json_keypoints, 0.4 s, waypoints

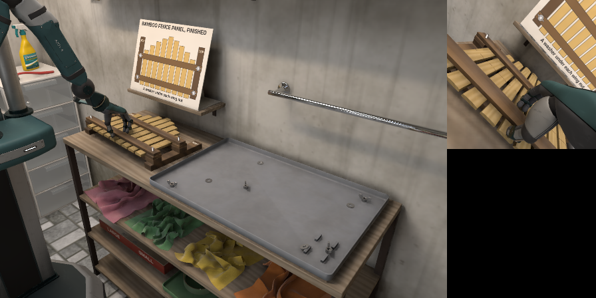R 88 459 70, 5 1 -100, 2 100 1, 42, tips 15 18 125, 21 75 125, 5 75 126. Base. Camera 1225 -245 650, -57 68 -46, 76 65 0
{"arm": {"points": [81.6, 458.1, 190.1, 87.1, 428.1, 69.9, 88.4, 490.4, 70.6], "thumb": [15.2, 17.9, 124.5], "index": [21.4, 75.0, 125.1], "middle": [4.6, 75.5, 125.6]}, "base": [0.0, 0.0, 0.000]}

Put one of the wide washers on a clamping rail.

{"arm": {"points": [80.0, 438.0, 249.9, 85.4, 408.0, 129.8, 86.7, 470.3, 130.4], "thumb": [15.1, 18.1, 124.5], "index": [21.4, 75.3, 124.9]}}
